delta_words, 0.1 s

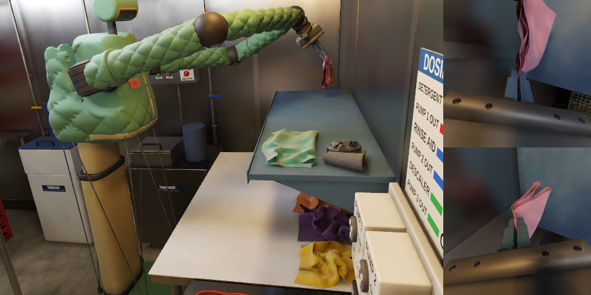R 435 191 1643, 62 78 8, -78 62 5, 3. L 461 193 1769, 55 76 -35, -69 65 32, 3. Base. Camera 1646, -3 34 94, 100 8 0

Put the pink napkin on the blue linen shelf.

R right 31 down 7 near 5 tipaway 0 close 3 L right 31 down 7 near 5 tipaway 0 close 2 B500500500
